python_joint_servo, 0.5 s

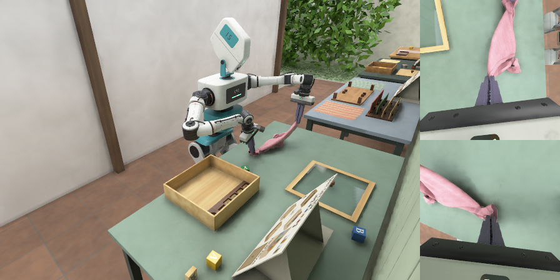R joints 73 56 -75 121 92 -78 62, 380 -140 36, -1 34 -94, 2 -94 -34, 3. L joints 96 34 -79 85 98 -100 -36, 509 155 156, -1 -12 -99, -100 -2 1, 3. Torso joints 280. Base. Camera 1051 -1226 801, -60 64 -48, 74 67 -3
right.servo_j([1.270, 0.977, -1.309, 2.115, 1.600, -1.358, 1.081])
right.gripper.move(0.003)
left.servo_j([1.670, 0.599, -1.374, 1.481, 1.714, -1.741, -0.636])
left.gripper.move(0.003)
torso.move(0.280)
base.move(0.000, 0.000, 0.000)

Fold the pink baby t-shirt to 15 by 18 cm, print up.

right.servo_j([1.261, 0.974, -1.313, 2.103, 1.592, -1.352, 1.071])
right.gripper.move(0.002)
left.servo_j([1.596, 0.478, -1.433, 1.255, 1.595, -1.676, -0.768])
left.gripper.move(0.001)
